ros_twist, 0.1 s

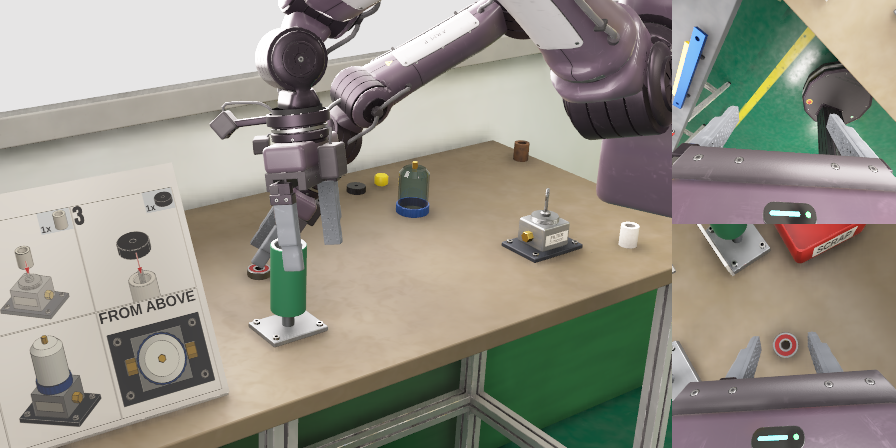R 648 82 44, 41 32 -85, 62 -79 0, 57. L 348 389 245, -23 11 -97, 21 -97 -15, 110. Camera -268 1327 762, 49 -78 -40, -84 -54 2

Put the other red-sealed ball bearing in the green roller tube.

right_twist: {linear: {x: -0.002, y: 0.008, z: -0.061}, angular: {x: 0.00, y: 0.00, z: 0.00}}
right_gripper: {position: 0.057}
left_twist: {linear: {x: 0.000, y: 0.000, z: 0.000}, angular: {x: 0.00, y: 0.00, z: 0.00}}
left_gripper: {position: 0.110}
